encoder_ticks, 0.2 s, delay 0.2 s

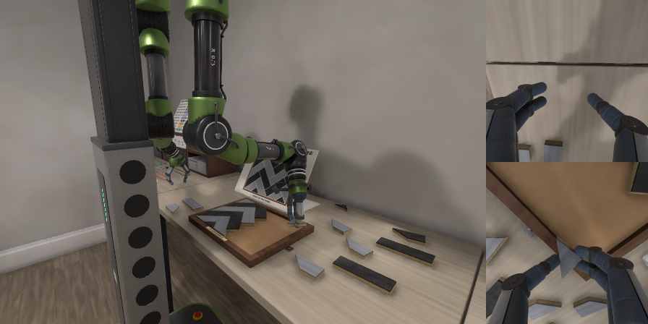R joints 2 -11 93 -32 -103 -58, 342 -286 865, 2 2 -100, 58 81 3, 20, tips 0 -18 145, 12 19 146, -12 20 146. L joints 70 -19 98 39 -72 96, 227 445 860, -3 0 -100, 100 -6 -3, 59, tips 0 39 146, 12 -38 146, -12 -38 146. Torso joints 811. Base. Camera -252 -744 1235, 61 77 -21, 78 -62 -1
2075,1922,3103,1681,878,1385,20,0,-18,145,12,19,146,-12,20,146,2846,1832,3167,2489,1232,3145,59,0,39,146,12,-38,146,-12,-38,146,811,0,0,2048

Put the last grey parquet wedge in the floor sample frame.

2013,1908,3118,1643,961,1272,5,0,-11,143,12,13,144,-12,14,144,2846,1832,3167,2489,1232,3145,60,0,39,146,12,-38,147,-12,-38,146,811,0,0,2048
